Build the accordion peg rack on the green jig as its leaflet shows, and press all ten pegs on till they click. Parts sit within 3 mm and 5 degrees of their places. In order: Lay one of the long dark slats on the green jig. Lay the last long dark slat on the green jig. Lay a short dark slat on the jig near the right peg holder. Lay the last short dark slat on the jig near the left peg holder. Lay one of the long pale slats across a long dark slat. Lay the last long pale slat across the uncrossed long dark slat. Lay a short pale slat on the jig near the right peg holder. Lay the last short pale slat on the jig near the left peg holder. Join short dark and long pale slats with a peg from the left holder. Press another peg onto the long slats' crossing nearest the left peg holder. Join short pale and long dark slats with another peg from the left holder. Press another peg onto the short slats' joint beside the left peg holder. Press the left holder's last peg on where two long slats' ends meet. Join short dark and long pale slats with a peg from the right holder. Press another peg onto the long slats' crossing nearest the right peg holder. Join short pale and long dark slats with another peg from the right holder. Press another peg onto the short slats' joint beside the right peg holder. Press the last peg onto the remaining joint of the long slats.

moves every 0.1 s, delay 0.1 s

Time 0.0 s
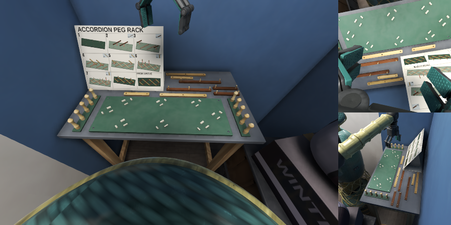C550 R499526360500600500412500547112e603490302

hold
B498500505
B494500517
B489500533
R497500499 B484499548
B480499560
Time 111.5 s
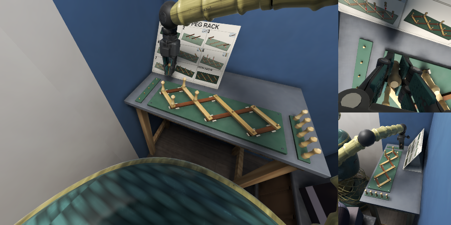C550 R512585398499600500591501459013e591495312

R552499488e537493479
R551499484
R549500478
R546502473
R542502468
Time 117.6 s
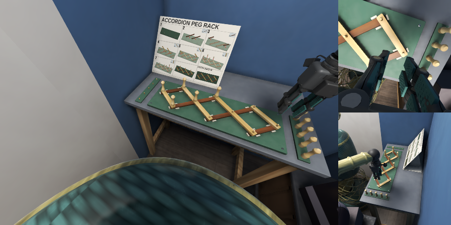C550 R610573319499600501591501459032e666502212

R539507467e515531455
R536512469
R528518475
R519522483
R511521491
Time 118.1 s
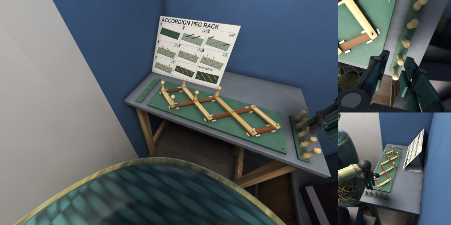C550 R627581304499600501591501459032e672518192

R505517496
R501511498
hold
hold
R500500500
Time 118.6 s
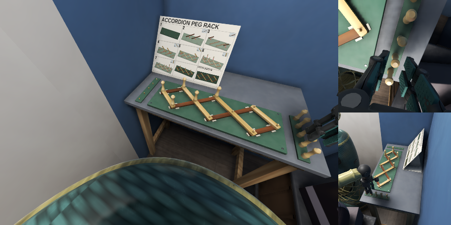C550 R629586303499600500591500459032e673520191

R501506500
R501512499
R501519499
R501523500
R500521501
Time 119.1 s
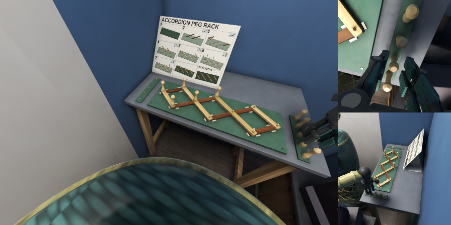C550 R629593303499600500591500458032e675523192

R500517501
R499513500
R499509500
R499504500
hold
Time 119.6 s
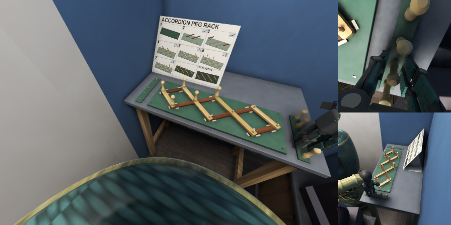C550 R629600303500600500591500459032e675524193

hold
R499500501500500500468
hold
hold
R500499500
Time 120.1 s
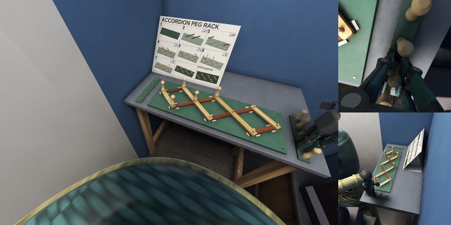C550 R629600303500600500591500459014e675524193

hold
hold
R499489500
R498479501
R489471506e496486507
R478470512
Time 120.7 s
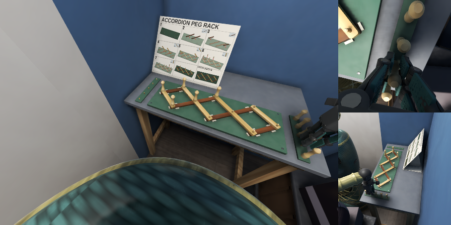C550 R626591305500600500591500459014e674522194

R465477517
R456486519
R451493517
R450497514
R451500510e485477536
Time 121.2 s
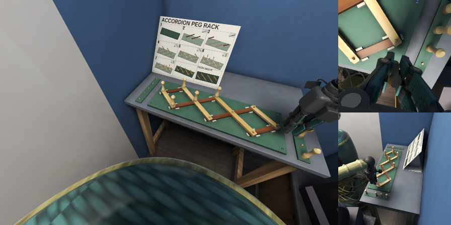C550 R605585312500600499591499459014e667504212

R453502508e486481534
R460506504
R470509501
R481510499
R490510499
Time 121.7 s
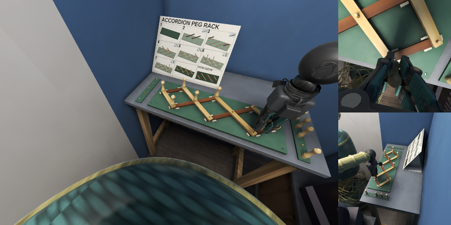C550 R586589314500600500591500459014e661495226

R496507500
hold
hold
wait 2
R500502501
R500504501
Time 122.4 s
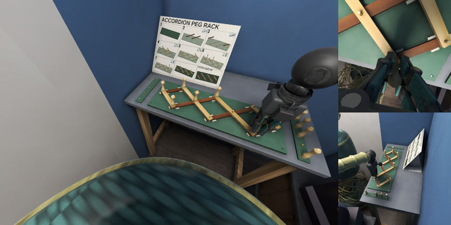C550 R585590314500600500591500459013e661496228

R499505500
R499506500
R499506500
R499506500
R499507500
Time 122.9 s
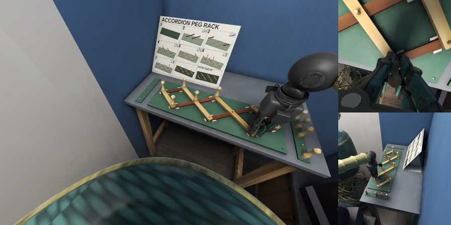C550 R585593314500600500591500459013e661496229

R499507500
R499508500
R499510499
R499507500500500500500
R500502500
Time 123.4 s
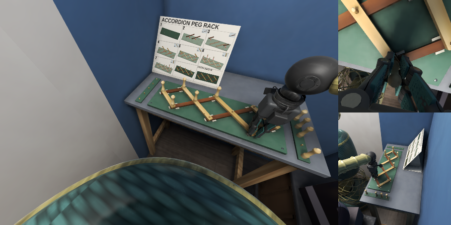C550 R585595314500600500591500459013e661496230

R500501500
hold
hold
R500501500500500500518
hold
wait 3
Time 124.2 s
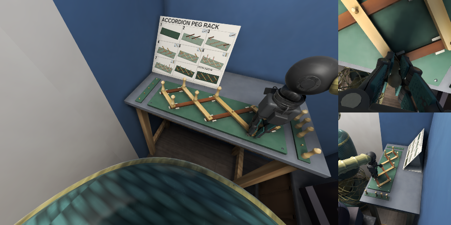C550 R585595314500600500591500458014e661496230

hold
hold
hold
R499496500
R499488500
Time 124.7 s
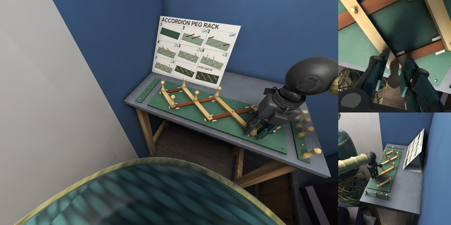C550 R585594314500600500591500458032e661496229

R500477501
R502467501
R503463500
R505468500e499497486
R512477499e503503486
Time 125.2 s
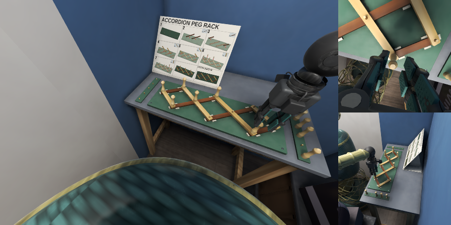C550 R587578314500600500591500458032e660493222

R527487499e510512480
R541493497
R550496499
R554497501
R554499500
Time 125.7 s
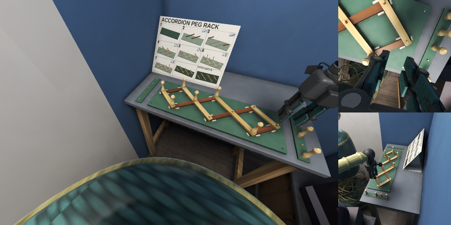C550 R608574314499600500591501458032e666503209

R552502499
R549507499
R543514500
R530520499e509520492
R517522499
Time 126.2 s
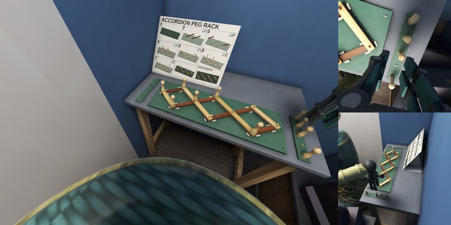C550 R632579313499600500591501458032e672515200

R507519501
R501513501
R499506501
hold
hold
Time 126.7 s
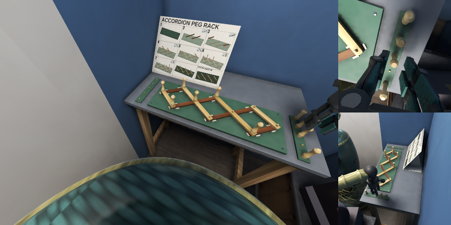C550 R634585313500600500591500458032e673517200

R499506500
R499513499
R499520499
R498524500
R498523500
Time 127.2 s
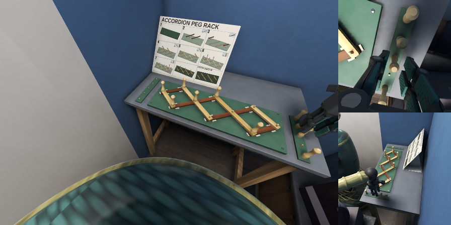C550 R633595313500600500591500458032e674519201

R499519500
R500513499
R500508499
R500504500
hold
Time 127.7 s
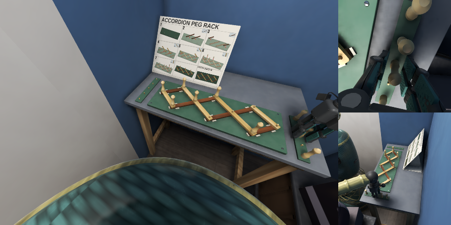C550 R634600313500600500591500458032e675521202

R499500500
R499499500500500500468
hold
hold
hold
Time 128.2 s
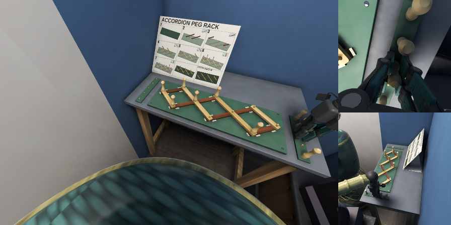C550 R634600313500600500591500458014e675521202

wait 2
R499491500
R497482500
R490472504
R481467509
R468472515e490476523
